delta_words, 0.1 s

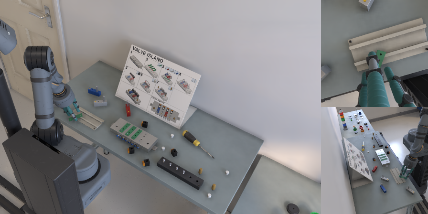R -352 1193 1147, 16 96 23, 98 -13 -13, 42. Base. Camera 2087, 5 69 72, 100 -7 0

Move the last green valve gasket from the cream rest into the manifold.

R right 1 down 4 away 1 tipaway 0 B500500500
